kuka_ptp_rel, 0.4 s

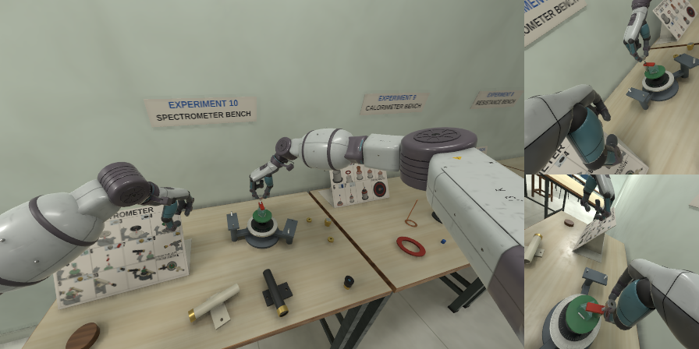R joints 108 33 -111 70 134 -53 -60, 806 -108 1077, -1 0 -100, 16 99 -1, 6, tips 22 41 153, 23 78 154, 9 56 79. L joints 62 53 -45 120 55 -80 34, 642 196 1117, 1 0 -100, -94 34 -1, 18, tips 24 -31 133, 25 -86 135, 9 -54 93. Torso joints 551. Base. Head -9 29. Camera 141 -14 1558, 87 -13 -48, -15 -99 0

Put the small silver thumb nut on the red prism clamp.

R: PTP_REL {A1 -0.69, A2 0.10, A3 0.16, A4 0.20, A5 -0.44, A6 0.51, A7 -0.06}
R: GRIP(0.0)
L: GRIP(18.4)
